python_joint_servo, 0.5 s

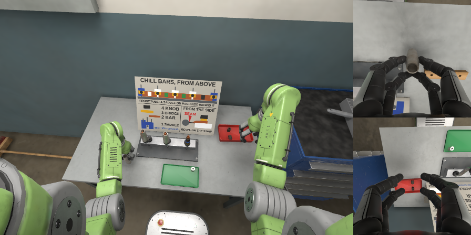R joints 13 -22 80 56 117 151 14, 464 -283 1042, 0 0 -100, -1 100 0, 35, tips 18 -26 146, 18 26 146, -18 26 146, -18 -25 146. L joints 17 -22 50 61 146 107 39, 415 302 831, 0 0 -100, -1 100 0, 21, tips 18 19 146, 18 -19 146, -18 -4 146, -18 5 146. Torso joints 830. Base. Head 5 55. Camera 105 6 1666, 57 5 -82, 9 -100 0
right.servo_j([0.222, -0.390, 1.403, 0.979, 2.048, 2.639, 0.246])
right.gripper.move(0.035)
right.move_thumb(0.018, -0.026, 0.146)
right.move_index(0.018, 0.026, 0.146)
right.move_middle(-0.018, 0.026, 0.146)
right.move_ring(-0.018, -0.025, 0.146)
left.servo_j([0.304, -0.389, 0.870, 1.061, 2.545, 1.872, 0.678])
left.gripper.move(0.021)
left.move_thumb(0.018, 0.019, 0.146)
left.move_index(0.018, -0.019, 0.146)
left.move_middle(-0.018, -0.004, 0.146)
left.move_ring(-0.018, 0.005, 0.146)
torso.move(0.830)
base.move(0.000, 0.000, 0.000)
head.move(0.086, 0.959)

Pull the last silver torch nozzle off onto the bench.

right.gripper.move(0.036)
left.servo_j([0.304, -0.383, 0.846, 1.057, 2.562, 1.838, 0.695])
left.gripper.move(0.007)
left.move_thumb(0.019, 0.000, 0.138)
left.move_index(0.018, 0.009, 0.133)
left.move_middle(-0.018, 0.025, 0.128)
left.move_ring(-0.018, -0.024, 0.128)
head.move(0.087, 0.959)
